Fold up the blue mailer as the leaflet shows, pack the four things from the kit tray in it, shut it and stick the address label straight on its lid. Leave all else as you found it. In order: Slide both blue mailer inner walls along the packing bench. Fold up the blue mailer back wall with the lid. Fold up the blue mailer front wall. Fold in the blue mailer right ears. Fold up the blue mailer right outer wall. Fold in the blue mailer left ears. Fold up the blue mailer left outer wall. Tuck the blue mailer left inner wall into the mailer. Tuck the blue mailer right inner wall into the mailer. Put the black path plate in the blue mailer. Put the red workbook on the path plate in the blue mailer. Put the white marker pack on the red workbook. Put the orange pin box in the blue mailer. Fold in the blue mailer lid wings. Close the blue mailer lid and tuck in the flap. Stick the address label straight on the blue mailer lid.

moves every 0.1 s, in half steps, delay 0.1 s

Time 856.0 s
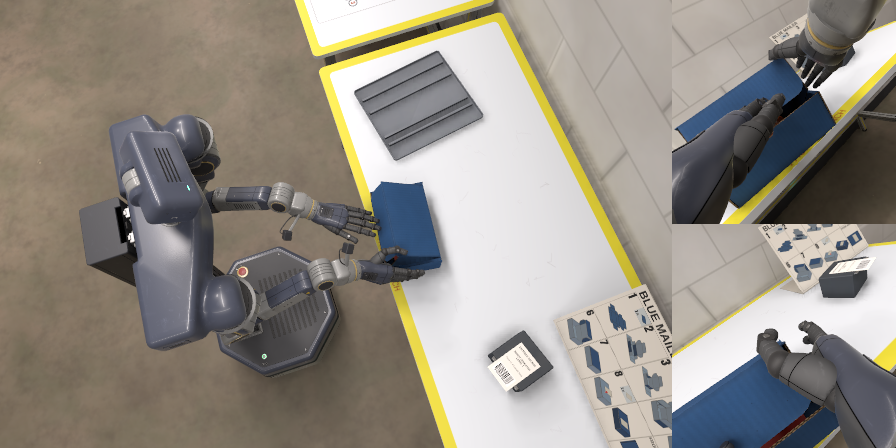C569 R499859358547553571582505443050t568578582i527644596m504642612r486621616l469604602e385858308 L466870374541589479411544515029t556396574i527357597m504346601r482354596l461379588e349856399

L510518502r500502503
Lr500502503
L500502500500500500500m500501501r500501502
L500500500r500501501
hold
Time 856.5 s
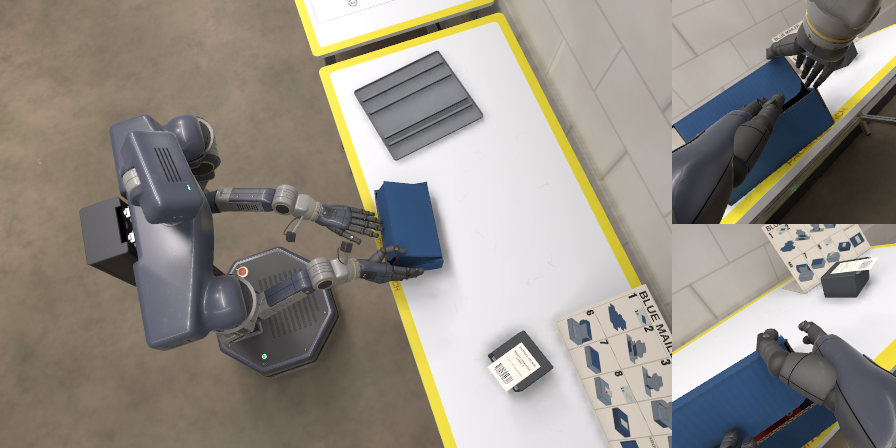C569 R499860359547553571582503443050t567578582i527644596m504642612r486621616l469604602e384858308 L469874374543587478413547514030t556396574i527357597m505346601r482356599l461379588e349856400

hold
R500500500 Lr500500499
R502502499 Lm499501501
Lr500499499
R499500498
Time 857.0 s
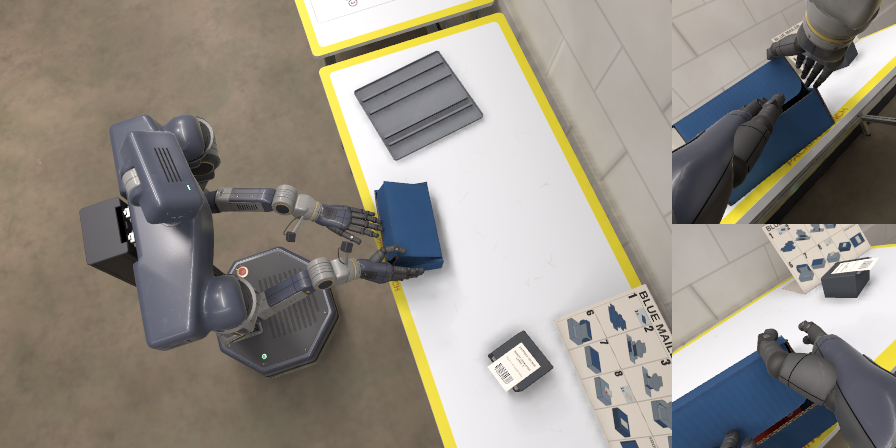C569 R499860359547553571582503443050t568577582i527644596m504642612r486621616l469604602e384858308 L469874374544587478413547514029t556396574i527357597m505347602r482356598l461379588e349856400

hold
hold
L499504489506500499500
L499506480513500498500
L497506477514500497500
L498506479514500497500m500501501
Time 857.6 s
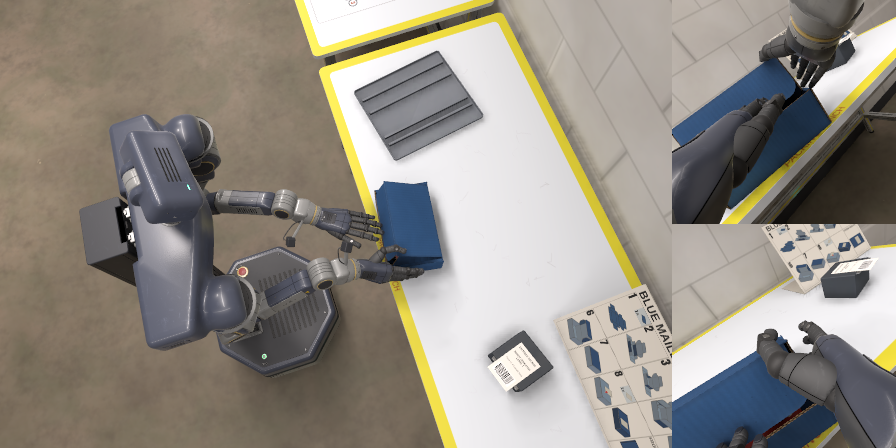C569 R499860358547553570582503443051t568577582i527644596m504642612r486621616l469604602e384858308 L469875371545588484414548518029t556396574i527357597m504347602r482355598l461379588e348856399

R497502499 L505508487
R497504499499502498500 L509510496
R497504499 L512512501
R497502499 L512512501501502502500
R497502499 Lm500501502
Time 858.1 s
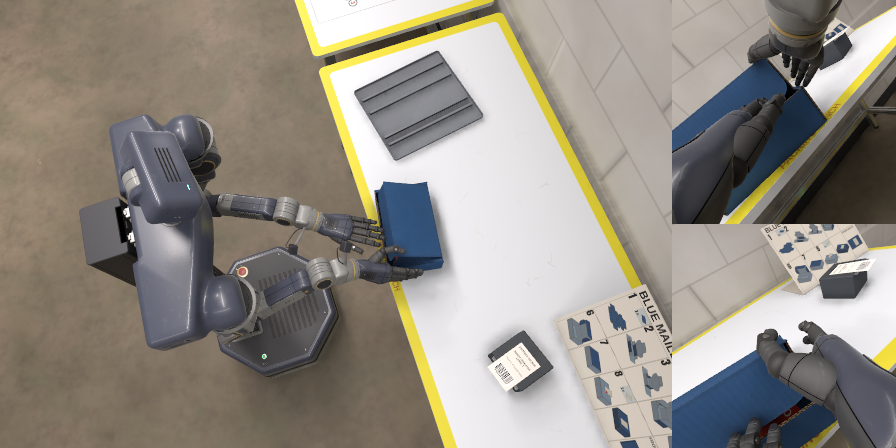C569 R498861358548553570582502442050t568577582i527644596m504642612r486621616l469604602e383858308 L471877370546588487414548520029t556396574i527357597m504346601r482355598l461379588e350857399

L502502499
Lm501501502
Lm501500500
Lm501500500
R496508497498500496500 L500502500m500501501
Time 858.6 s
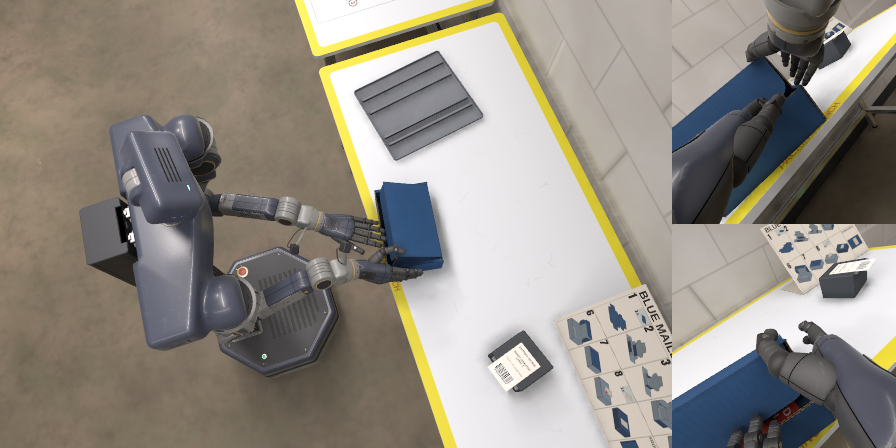C569 R498861358548553570582502442050t568577582i527644596m504642612r486621616l469604602e383857309 L471878370546588487414548520029t556396574i527357597m505347603r482355598l461379588e351857399

R492516497497500495500 L497504499m500500499l500501501
R491520495495500494500 L497504499l499498497
R491522495495498494500 L497500499
R494522496497498495500 L497500499m499497496
R494522496497500495500 L496500500m499496495r500499499
